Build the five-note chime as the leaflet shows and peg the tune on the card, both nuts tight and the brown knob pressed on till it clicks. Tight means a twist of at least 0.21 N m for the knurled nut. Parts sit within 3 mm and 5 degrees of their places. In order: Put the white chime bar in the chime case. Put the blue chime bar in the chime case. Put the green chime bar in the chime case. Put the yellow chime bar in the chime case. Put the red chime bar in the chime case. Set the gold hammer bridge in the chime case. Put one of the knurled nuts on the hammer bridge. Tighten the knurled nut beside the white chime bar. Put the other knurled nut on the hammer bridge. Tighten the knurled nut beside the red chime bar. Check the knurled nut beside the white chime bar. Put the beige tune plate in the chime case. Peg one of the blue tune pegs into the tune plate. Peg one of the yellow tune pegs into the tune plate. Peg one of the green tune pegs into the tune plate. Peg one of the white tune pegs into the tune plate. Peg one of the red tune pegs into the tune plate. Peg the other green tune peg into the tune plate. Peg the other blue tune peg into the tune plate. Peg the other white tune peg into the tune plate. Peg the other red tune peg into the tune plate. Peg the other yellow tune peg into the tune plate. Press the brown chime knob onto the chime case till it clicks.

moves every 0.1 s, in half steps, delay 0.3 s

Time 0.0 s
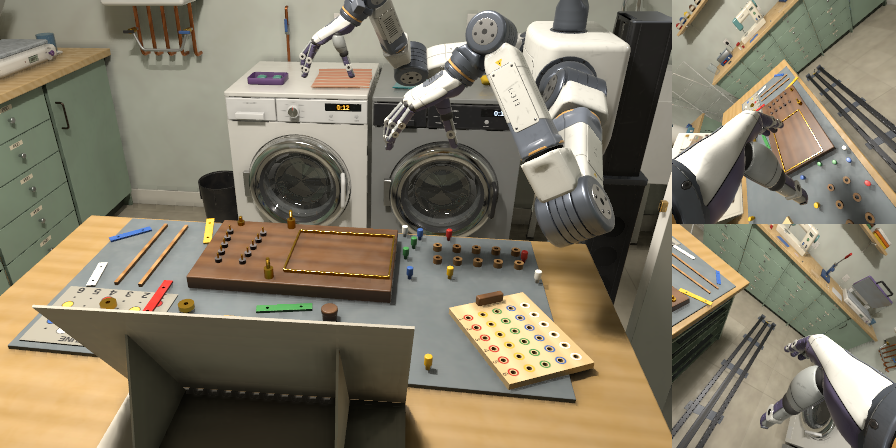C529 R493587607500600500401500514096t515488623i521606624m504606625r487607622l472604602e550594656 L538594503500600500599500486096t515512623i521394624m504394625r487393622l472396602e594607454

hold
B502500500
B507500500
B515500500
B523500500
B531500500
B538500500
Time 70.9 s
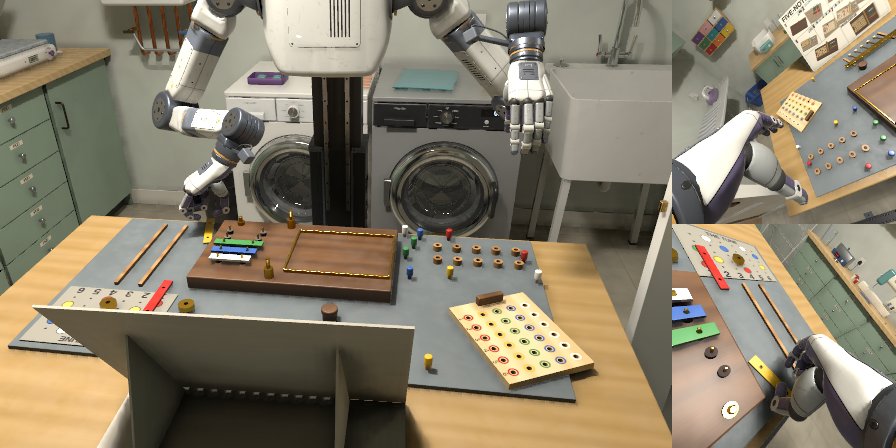C529 R425649532500600499407500463014t517527606i517567608m506543574r490540566l479539559e395610604 L582594506500600500511500599096t515512623i521394624m504394625r487393622l472396602e607600587

hold
R500504500
R501508498
R501512498
R501512498500502500500
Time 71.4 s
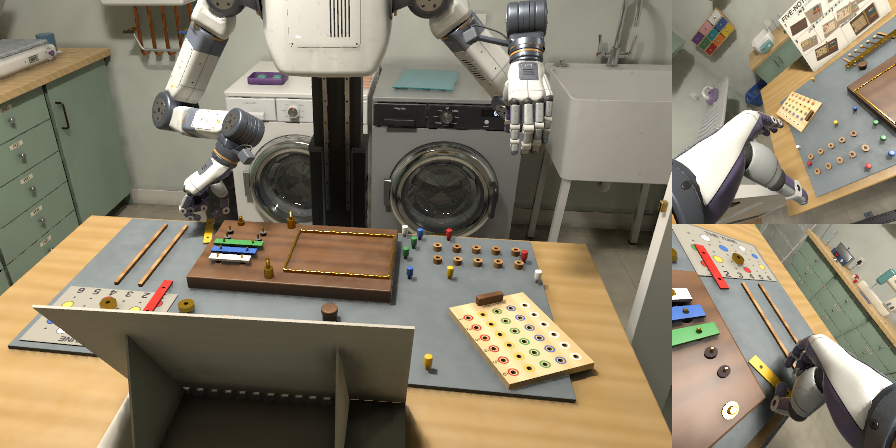C529 R425649532500600499407500464014t517527606i517567608m506543574r490540566l479539559e395610604 L582594506500600500511500599096t515512623i521394624m504394625r487393622l472396602e607600587

R501512498
R501512498
R500514500
R500514500
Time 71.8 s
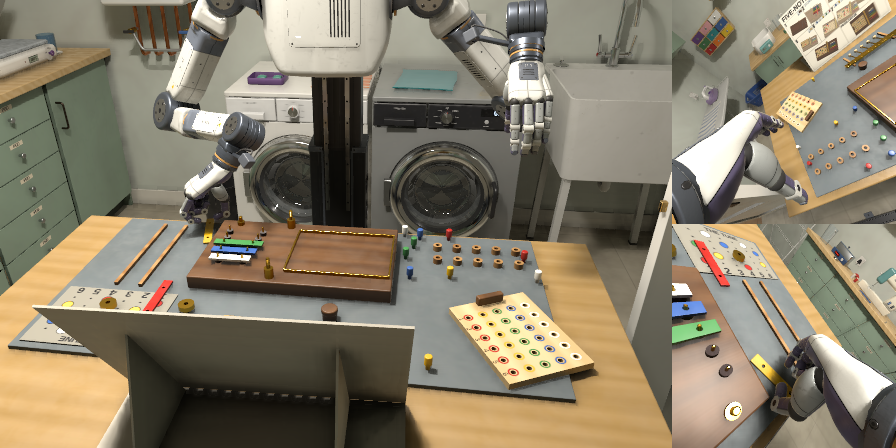C529 R425652531500600500407500464014t517527606i517567608m506543574r490540566l479539559e395611605 L582594506500600500511500599096t515512623i521394624m504394625r487393622l472396602e607600587

R500512500
R500512500
R500512500
R500510500
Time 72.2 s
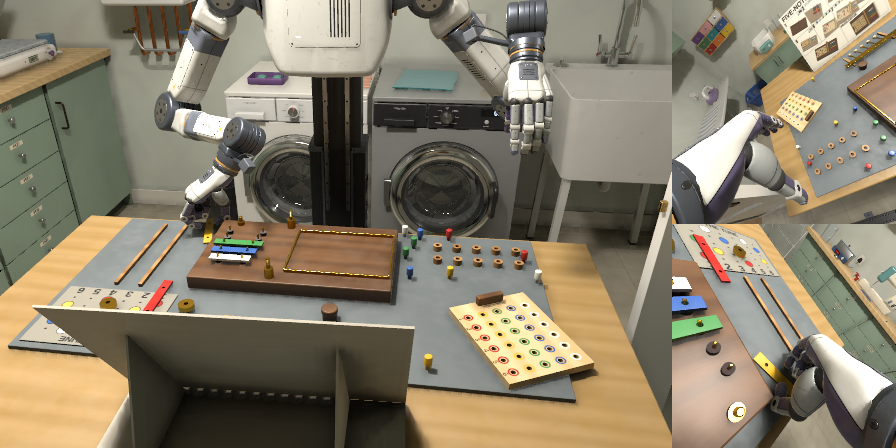C529 R425654531500600500407500464014t517527606i517567608m506543574r490540566l479539559e396611605 L582594506500600500511500599096t515512623i521394624m504394625r487393622l472396602e607600587

R500510500
R500508500
R500506500
hold
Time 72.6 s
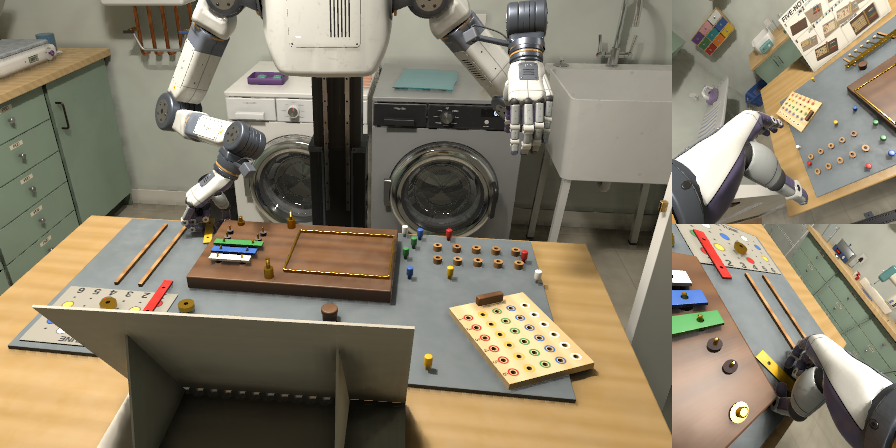C529 R425657531500600500407500464014t517527606i517567608m506543574r490540566l479539559e396611605 L582594506500600500511500599096t515512623i521394624m504394625r487393622l472396602e607600587

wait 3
R500502500
hold
R500502500
R500502500
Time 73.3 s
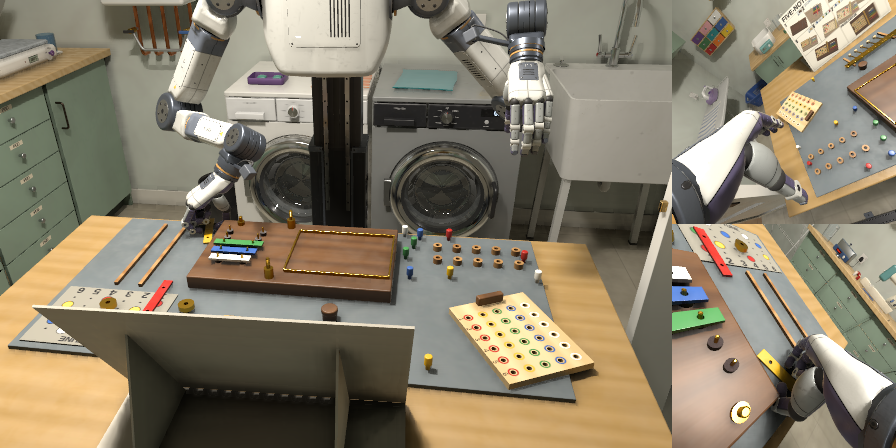C529 R425658531500600500407500464014t517527606i517567608m506543574r490540566l479539559e396611606 L582594506500600500511500599096t515512623i521394624m504394625r487393622l472396602e607600587

R500504500
hold
hold
Rt500501500i500499500
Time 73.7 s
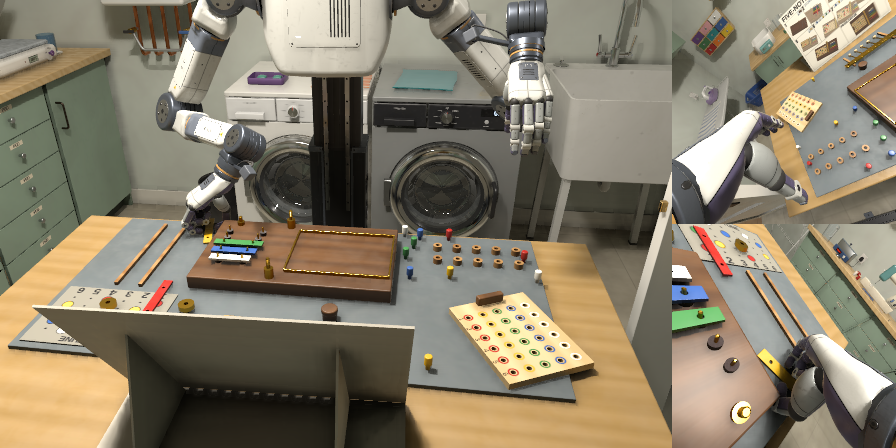C529 R425658531500600500407500464014t517527606i517567608m506543574r490540566l479539559e396611606 L582594506500600500511500599096t515512623i521394624m504394625r487393622l472396602e607600587

Rt501505500i501495500
hold
Rt500504500i500495500
Ri500495500
Rt500497500i499500500
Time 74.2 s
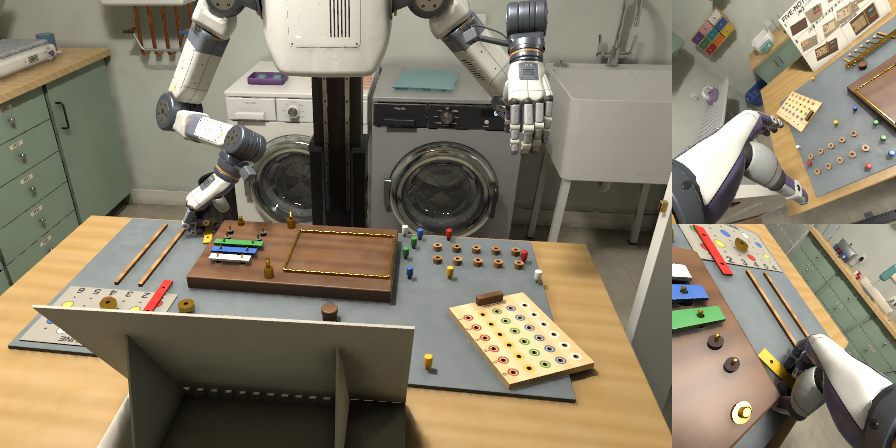C529 R425658531500600500407500464010t517529606i518565607m506543574r490540566l479539559e397611606 L582594506500600500511500599096t515512623i521394624m504394625r487393622l472396602e607600587

R500502500t500499499i500499499m500500499r500500499
Rt500502498i500498498m500500497r500500497l500500497
R500502500t500504499i500496499l501500497
R500502500m500500497r500500497
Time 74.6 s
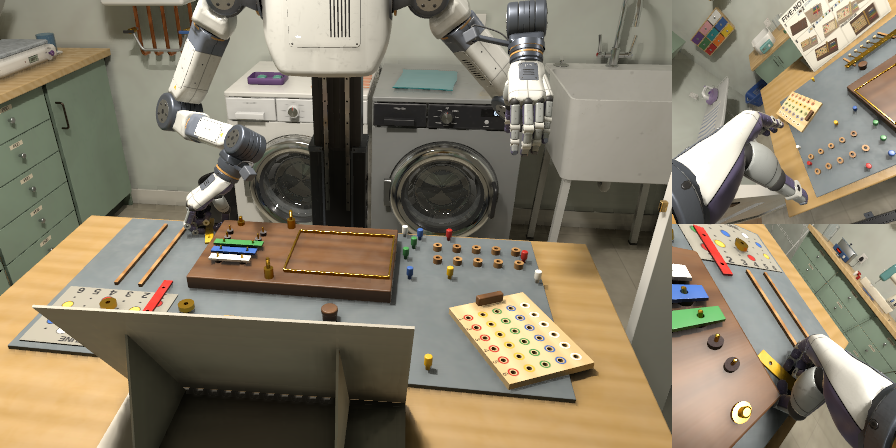C529 R425658531500600500407500464008t517530606i518562608m506543574r490540566l479539559e397611606 L582594506500600500511500599096t515512623i521394624m504394625r487393622l472396602e607600587

Rm500500497r500500497l501501498
R500504500i501496499m500500497l500500498
Rm500500497r500500497l500500498
Rm500500497r500500497l500500498
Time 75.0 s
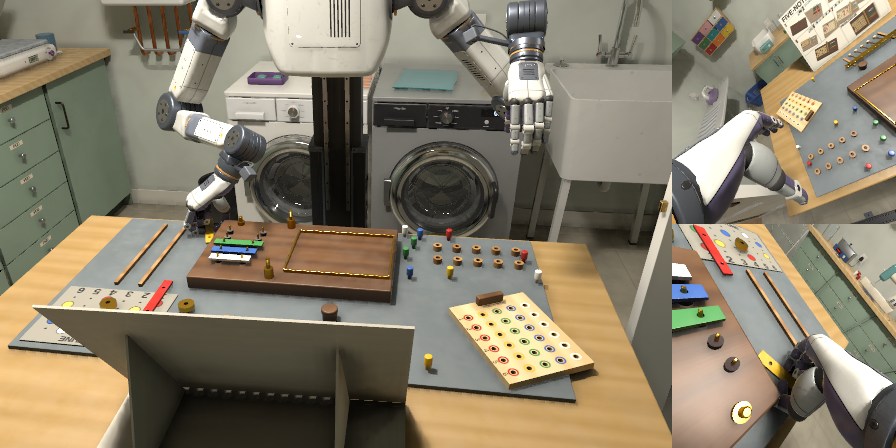C529 R425659531500600499407500464006t517531606i518561607m507543571r490540563l479539557e397611606 L582594506500600500511500599096t515512623i521394624m504394625r487393622l472396602e607600587

R498502499
Rm500501498r500501498l500501498
hold
hold
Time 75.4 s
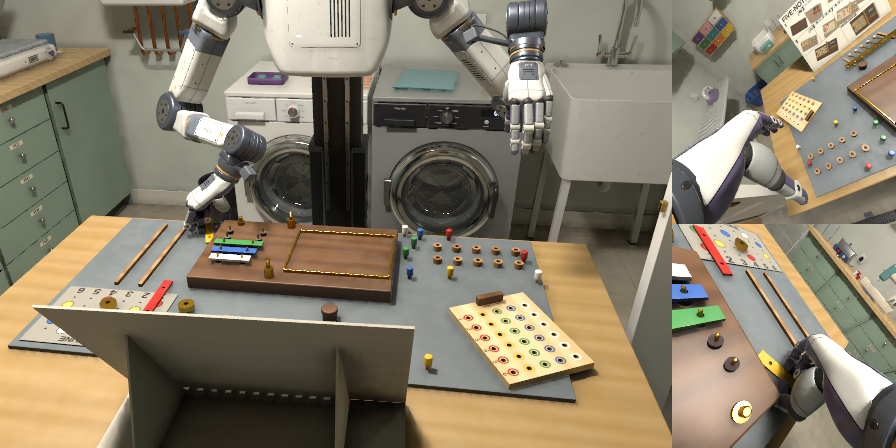C529 R425659531500600499406499465006t518532606i518561607m507543567r490540560l479540554e397611606 L582594506500600500511500599096t515512623i521394624m504394625r487393622l472396602e607600587

Rm500500499r499502499
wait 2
R500500500
R500496500
R500490500
R500486500
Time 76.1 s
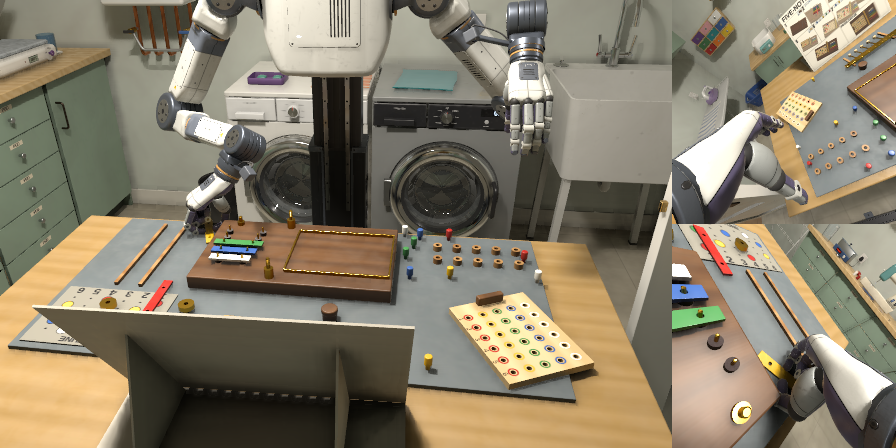C529 R425658531500600499407500464006t518532606i518561607m507544565r490542557l479541552e397611606 L582594506500600500511500599096t515512623i521394624m504394625r487393622l472396602e607600587

R498480499
R497474498
R496464499
R496456499501498498500
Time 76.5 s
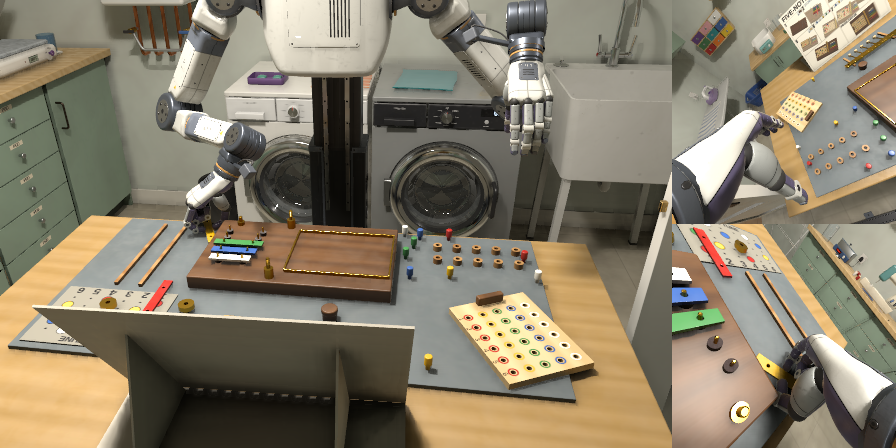C529 R425657531500600500407500464006t518532606i519561608m507544565r490543557l479541552e396611606 L582594506500600500511500599096t515512623i521394624m504394625r487393622l472396602e607600587

R497444498501492498500
R500436493502484501500e478488480
R507438490502476501500e474484474
R513444485500470500500e473484472
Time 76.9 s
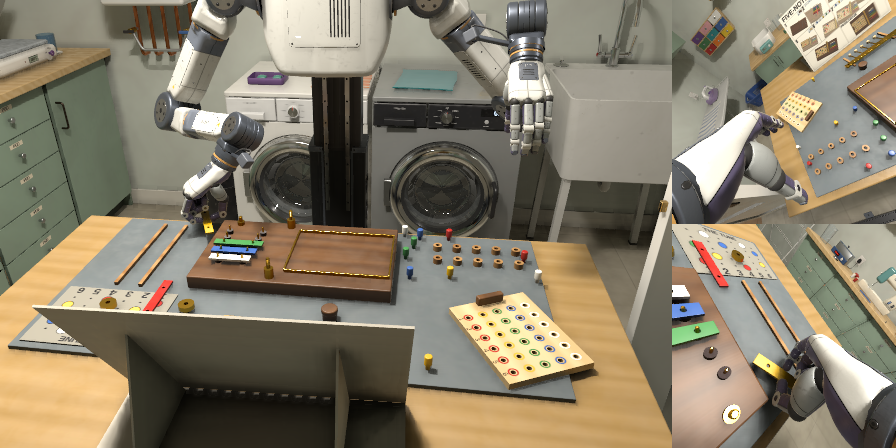C529 R424650531500600500407500464006t518532606i519561608m507544565r490543557l479541552e395611605 L582594506500600500511500599096t515512623i521394624m504394625r487393622l472396602e607600587

R521464480500466500500
R526480477500464500500
R528494473500462500500
R529498472500462500500
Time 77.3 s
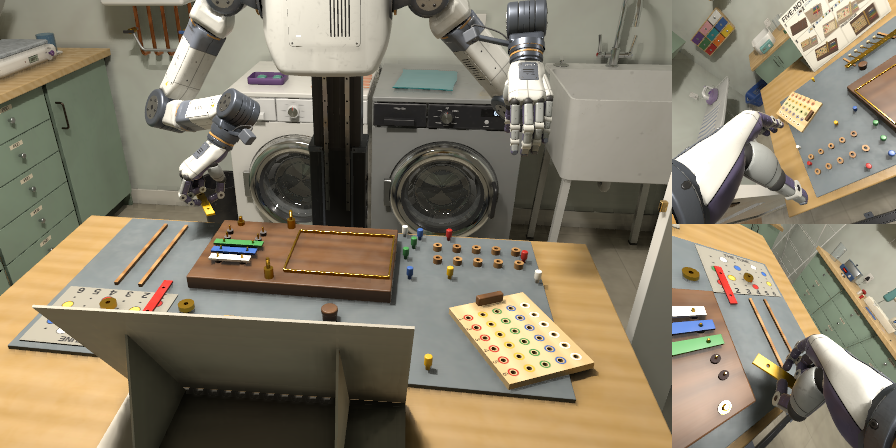C529 R425638529500600500413500451006t518532606i519561608m507544565r490543557l479541552e391608601 L582594506500600500511500599096t515512623i521394624m504394625r487393622l472396602e607600587

R529500472500464500500
R531500473501464498500
R529500472500464497500
R529502472498464499500
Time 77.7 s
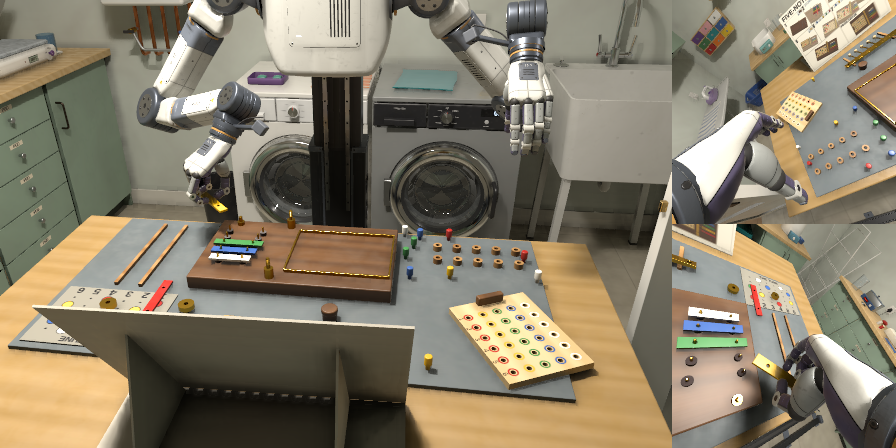C529 R430636524499600500429500430006t518532606i519560608m507544565r490543557l479541552e388606596 L582594506500600500511500599096t515512623i521394624m504394625r487393622l472396602e607600587

R528500473500464500500
R529500472500462500500e484486474
R529500472500462497500
R530504475500464497500
